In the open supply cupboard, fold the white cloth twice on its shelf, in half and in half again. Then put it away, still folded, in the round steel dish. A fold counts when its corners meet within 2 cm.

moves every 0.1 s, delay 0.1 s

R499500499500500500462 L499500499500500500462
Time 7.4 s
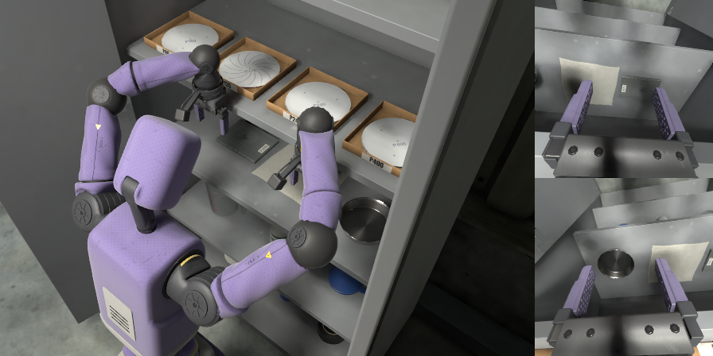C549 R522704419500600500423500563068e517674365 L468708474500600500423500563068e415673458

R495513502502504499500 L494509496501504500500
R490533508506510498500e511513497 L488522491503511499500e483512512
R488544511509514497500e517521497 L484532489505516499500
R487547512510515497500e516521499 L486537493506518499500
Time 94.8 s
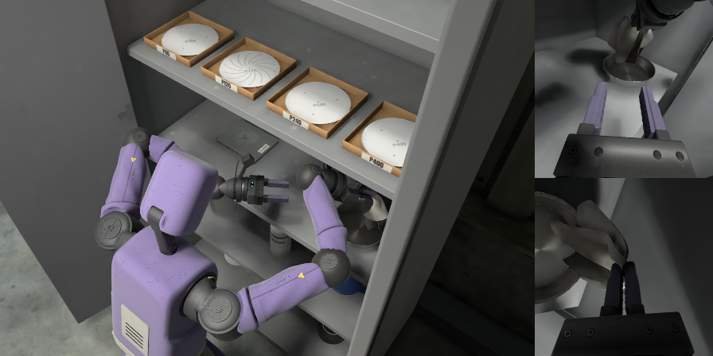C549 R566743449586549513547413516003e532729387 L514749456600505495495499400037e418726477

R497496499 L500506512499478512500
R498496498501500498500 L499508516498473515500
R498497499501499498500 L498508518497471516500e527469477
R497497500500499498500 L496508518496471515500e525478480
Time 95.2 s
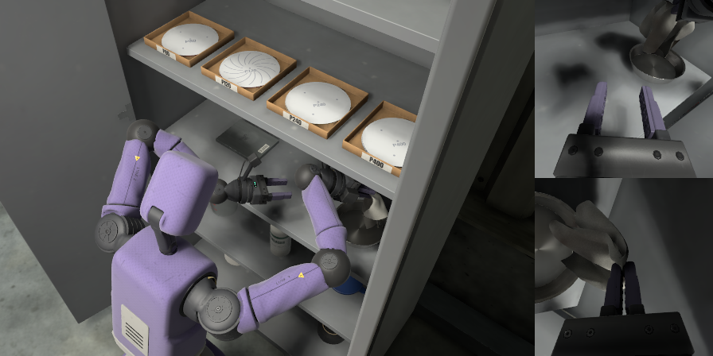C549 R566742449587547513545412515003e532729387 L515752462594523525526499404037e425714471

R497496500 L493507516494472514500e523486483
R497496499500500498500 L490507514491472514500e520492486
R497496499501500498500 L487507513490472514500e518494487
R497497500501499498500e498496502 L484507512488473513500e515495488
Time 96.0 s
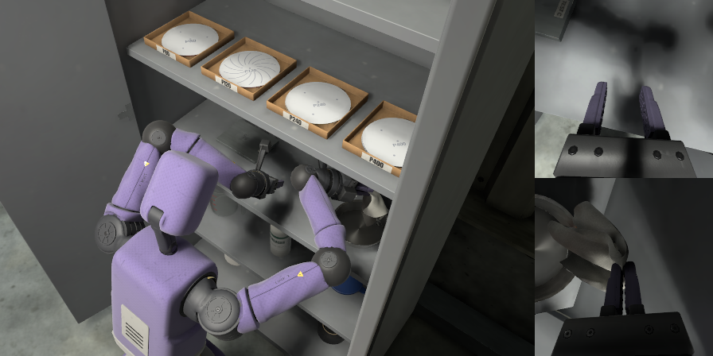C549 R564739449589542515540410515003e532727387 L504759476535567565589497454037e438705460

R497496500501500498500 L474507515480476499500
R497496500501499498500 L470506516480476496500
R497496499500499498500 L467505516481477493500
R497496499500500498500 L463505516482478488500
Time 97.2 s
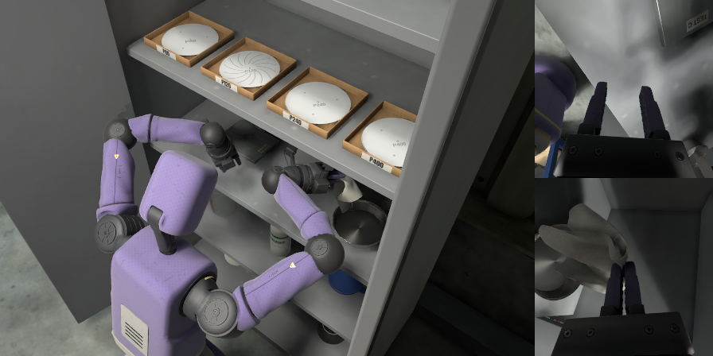C549 R546735457588532535527405519003e528720389 L475764493519594530590472533037e411714472

R470501514502485502500 L490499507496494497500
R471501514501483502500 L491499507496494497500
R471501513500481502500 L491498507495494497500
R473501510500480502500 L490498507495494497500
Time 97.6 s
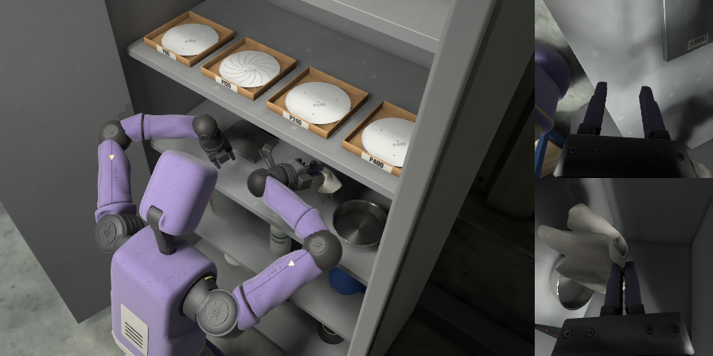C549 R533735464577533555524406523003e527720391 L471763497521595524585470543037e406716473

R475502508499479503500 L490499506496494497500
R479502506497479503500 L491499506496494496500
R482503504496479503500 L491499506496494496500
R483503503495480502500 L490499507496494497500
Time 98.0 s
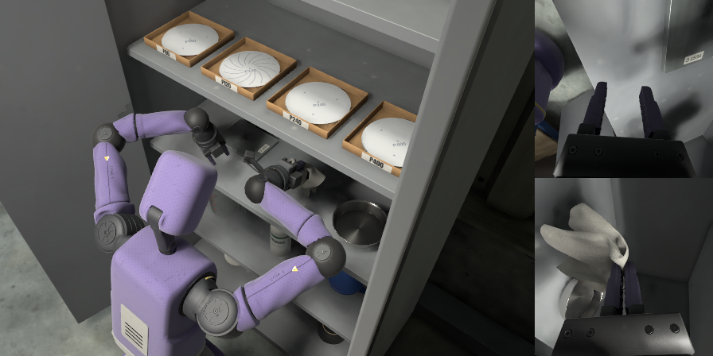C549 R522737468555538575519408533003e529721388 L467763500524595520579469553037e402719473

R485503502494480502500 L490498507496494497500
R486503502493480502500 L491498506496494496500
R487504501493480501500 L491499506496494496500
R488504500492480501500 L491499506496494496500
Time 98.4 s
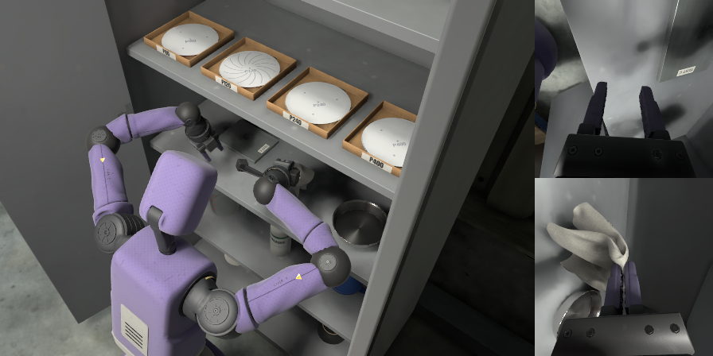C549 R515738470529547583510412547003e531723384 L463763504528595516572468562037e398721473

R489504499492480500500 L491498507497494496500
R489503499493481499500 L491498507497494495500
R490503499493482499500 L491498506497495496500
R494502499496489499500 L494499503498497498500
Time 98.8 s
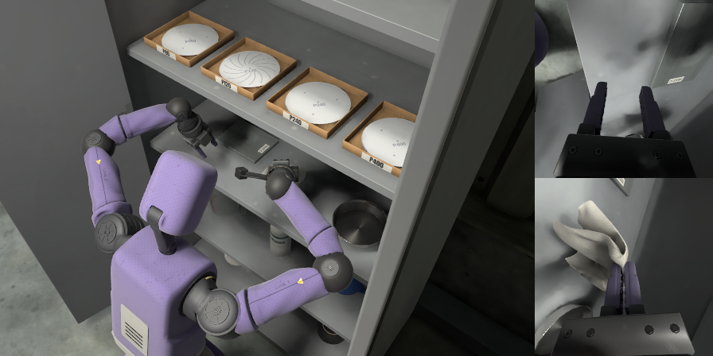C549 R510740470505557582494418557003e532724381 L459762507533593513564468570037e394724473

R498500498499496500500
hold
hold
R500500499
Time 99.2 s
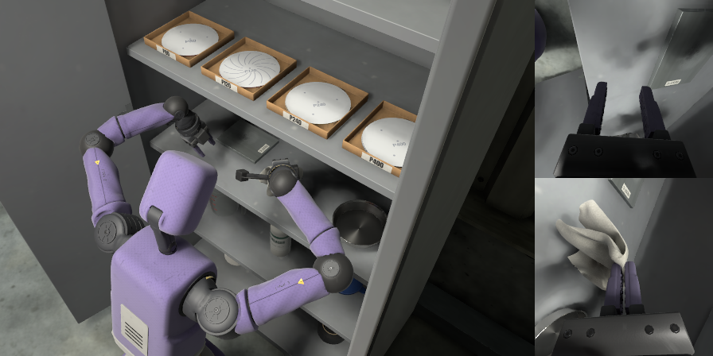C549 R509741470499559581490419558003e533724381 L458762508534593512562468572037e393724473

hold
R500500499 L501499498
R500501498
hold
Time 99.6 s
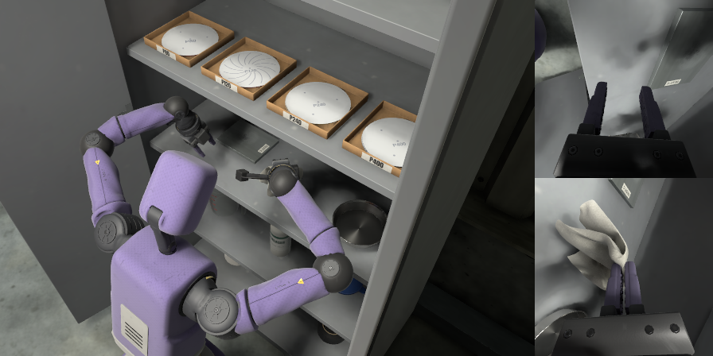C549 R509741470499559581490420558003e532724382 L458762508534593512562468571037e394724473

L500499498
R500499499
hold
hold
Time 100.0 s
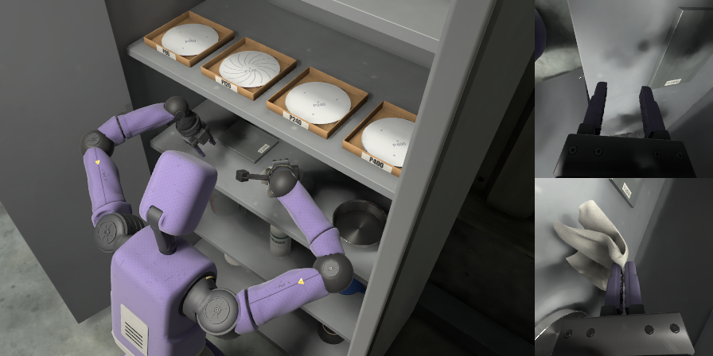C549 R510741470499559581490420559003e533725381 L458762508534593512562468571037e394724473

R501500497499501500500
R504506491496504499500
R506512486493506498500
R503517494493499500500
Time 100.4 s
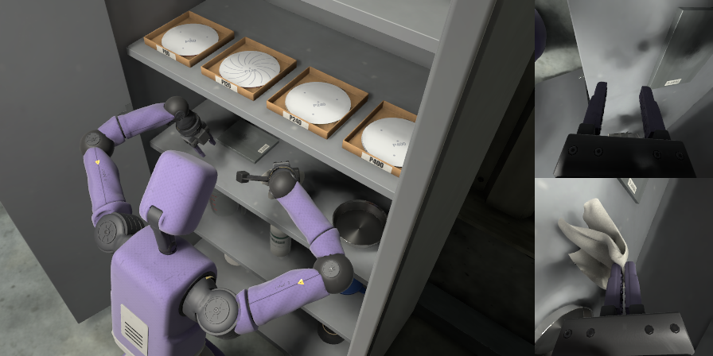C549 R511743468503562578491422562003e533724381 L458762508534593512562468571037e394724473

R498520505493490502500
R495521512494488502500
R493520513494489502500
R492518514493492502500
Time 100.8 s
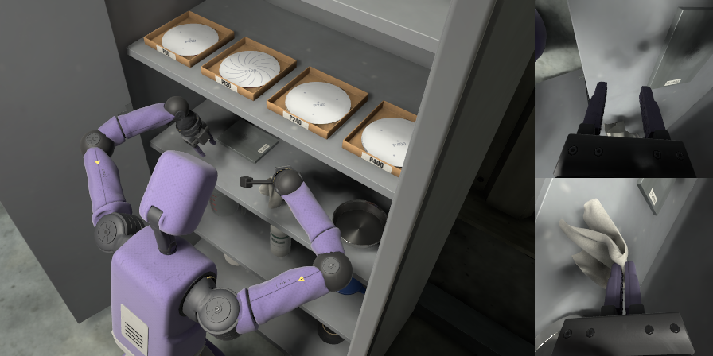C549 R510752471492570571485429568003e533727384 L458762508534593512562468571037e394724473

R492518515493494501500
R493517516493495500500
R493516516493496500500
R493516516493496499500
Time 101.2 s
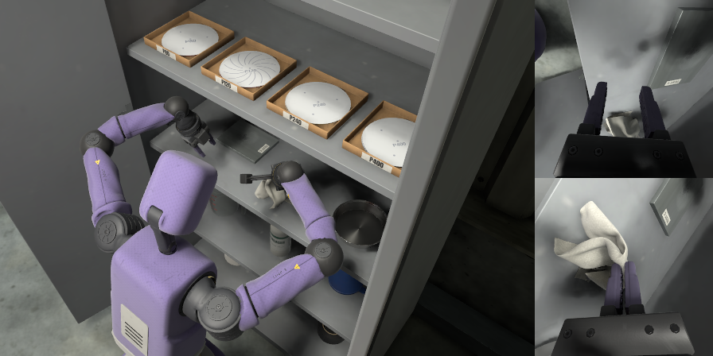C549 R507760479484577561479437575003e530730394 L458762508534593512562468571037e394724473

R493516516493497498500
R493515516493497497500
R493515517493498497500
R492514517494498498500
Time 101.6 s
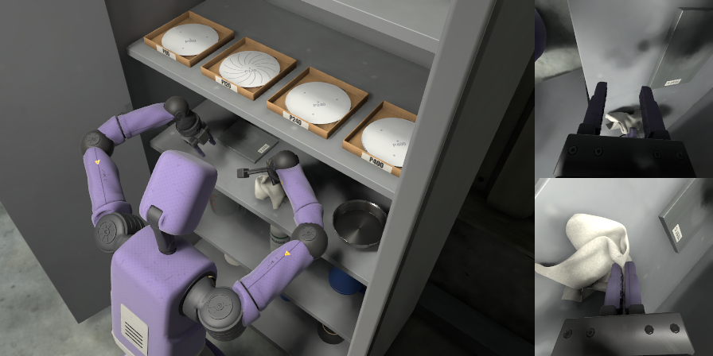C549 R504768487483584551473446580003e523733406 L458762508534593512562468571037e394724473

R492513518495497498500
R491512518496497498500
R491510517497498498500
R494505509498499498500
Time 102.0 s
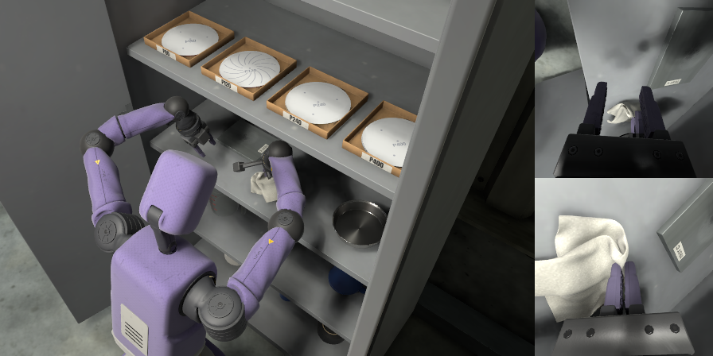C549 R500774496483589543469454583002e510736417 L458762508534593512562468571037e394724473

R498501500
hold
hold
R499499496500500500521
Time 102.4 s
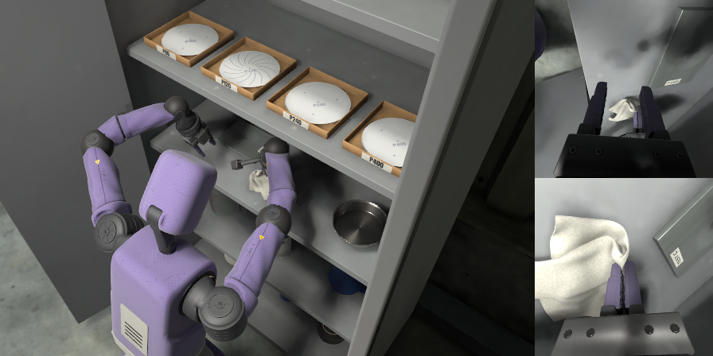C549 R499775498484589542468455583002e504737422 L458762508534593512562468571037e394724473

hold
hold
hold
hold
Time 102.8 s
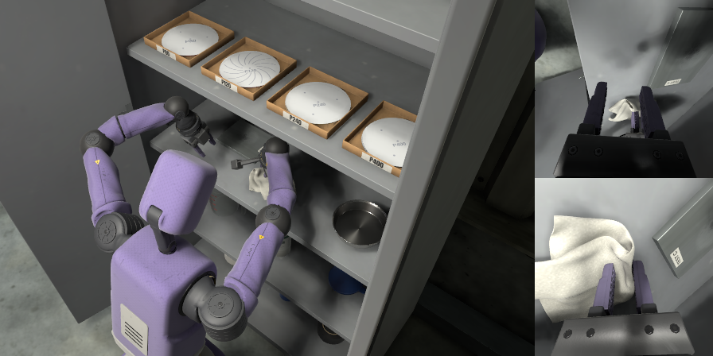C549 R499775498484590542467455583023e503737422 L458762508534593512562468571037e394724473

hold
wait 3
R500494494
R501486491
R503482488
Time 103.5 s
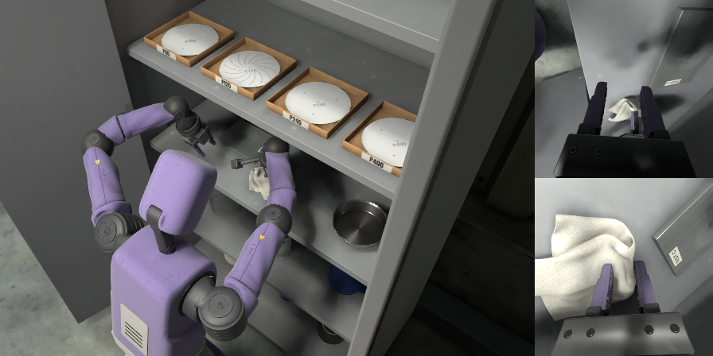C549 R499773498484590542468455583023e504736421 L458762508534593512562468571037e394724473

R504482486500501500500
R506484483501505500500
R509487478502511499500
R511490475502517498500
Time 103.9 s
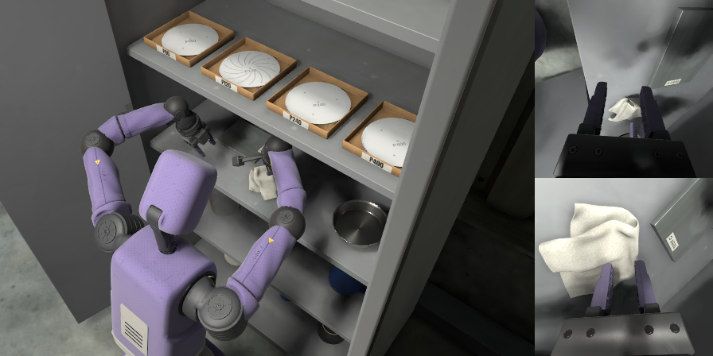C549 R502766492487589544472455585023e511732416 L458762508534593512562468571037e394724473

R512492474502522497500e517483479
R514494474502524496500
R516496473501525496500
R519498471500525496500
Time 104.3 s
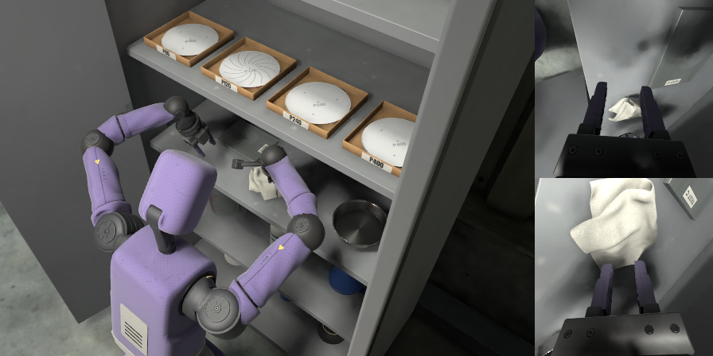C549 R508763481507588548499452588023e520724405 L458762508534593512562468571037e394724473

R523499469498525496500
R526499466497525496500
R528499465496525496500
R530500464495525496500
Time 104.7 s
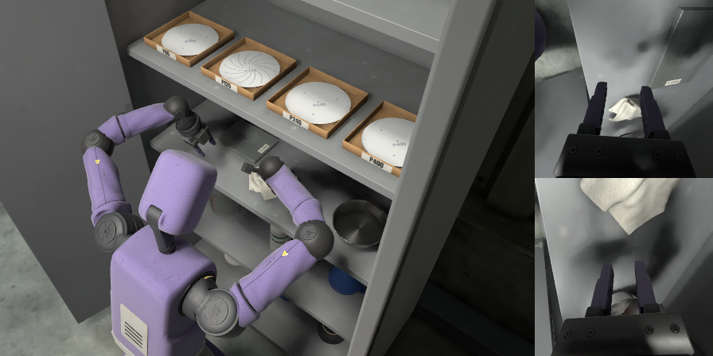C549 R518762468529587539529453584023e524719397 L458762508534593512562468571037e394724473

R532500463493525497500
R534500463492524499500
R536499464492522499500
R527499473493516500500e502499493
